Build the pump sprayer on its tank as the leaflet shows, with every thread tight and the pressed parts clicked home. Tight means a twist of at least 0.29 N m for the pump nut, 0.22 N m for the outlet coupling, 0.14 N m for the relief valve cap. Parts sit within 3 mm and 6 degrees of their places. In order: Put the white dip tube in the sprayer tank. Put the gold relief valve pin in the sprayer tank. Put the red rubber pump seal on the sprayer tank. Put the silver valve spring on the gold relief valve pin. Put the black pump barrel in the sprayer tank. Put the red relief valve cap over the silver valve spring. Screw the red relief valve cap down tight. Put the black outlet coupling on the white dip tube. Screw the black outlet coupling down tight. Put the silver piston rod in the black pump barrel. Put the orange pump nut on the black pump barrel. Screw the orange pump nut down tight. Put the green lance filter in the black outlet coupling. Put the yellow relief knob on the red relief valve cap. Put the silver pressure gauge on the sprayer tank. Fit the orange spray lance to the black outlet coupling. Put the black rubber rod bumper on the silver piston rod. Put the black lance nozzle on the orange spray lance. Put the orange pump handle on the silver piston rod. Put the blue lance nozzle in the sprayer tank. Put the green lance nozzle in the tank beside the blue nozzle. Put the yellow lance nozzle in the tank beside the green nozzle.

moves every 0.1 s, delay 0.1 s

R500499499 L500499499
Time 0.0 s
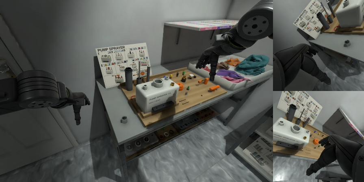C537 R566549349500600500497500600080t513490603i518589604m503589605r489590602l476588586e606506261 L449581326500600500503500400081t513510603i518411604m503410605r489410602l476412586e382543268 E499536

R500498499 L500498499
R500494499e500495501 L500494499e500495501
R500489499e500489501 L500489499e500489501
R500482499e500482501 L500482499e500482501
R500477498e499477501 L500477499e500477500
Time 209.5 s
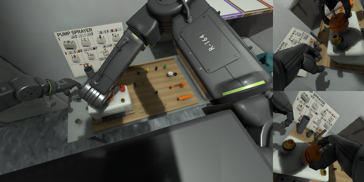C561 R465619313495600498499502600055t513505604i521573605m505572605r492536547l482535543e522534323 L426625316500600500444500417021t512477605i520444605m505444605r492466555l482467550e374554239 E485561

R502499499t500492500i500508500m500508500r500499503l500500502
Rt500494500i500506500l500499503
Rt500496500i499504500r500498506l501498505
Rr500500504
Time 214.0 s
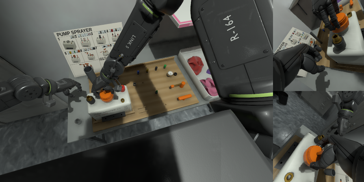C561 R464619312508600499400508495051t511506604i520569606m505571605r492534552l483533547e524511314 L426625316500600500444500417021t512477605i520444605m505444605r492466555l482467550e375554239 E485561

R504500503501523499500
R504500501501523499500m500490498r500500498l500500498e487494489
R502500500501534500500e482494485
R502500500501549500500e479496484
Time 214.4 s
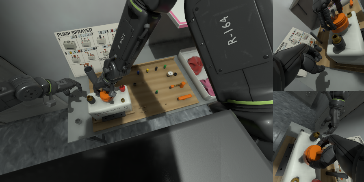C561 R465619313508600497403508525051t513507604i521570606m505572605r492534550l482533545e520508310 L426625316500600500444500417021t512477605i520444605m505444605r492466555l482467550e374554239 E485561

R502500501500561500500t501518498r500501498l500501498e482503491
R502500500500567499500e490516505
R503501499500568499500e498532520
R504501499499568499500e503547530
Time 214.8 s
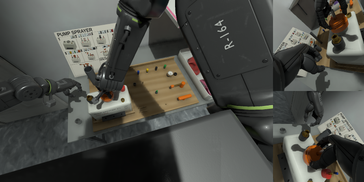C561 R464619313504600493444508583051t512507604i521570606m505572605r492535548l482535543e516512311 L426625316500600500444500417021t512477605i520444605m505444605r492466555l482467550e374554239 E485561

R504501499499563499500r499501499l500501500e505557532
R503501499499556499500e503559527
R503501498499539499500
R502501498499521500500
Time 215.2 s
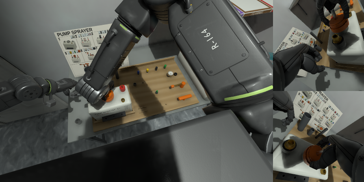C561 R465619313499600492514508599051t513507604i521570606m505571605r491536547l482535543e517530319 L426625316500600500444500417021t512477605i520444605m505444605r492466555l482467550e375554239 E485561

hold
R501500499500502501500
hold
Rt499518498i498490499m500492499
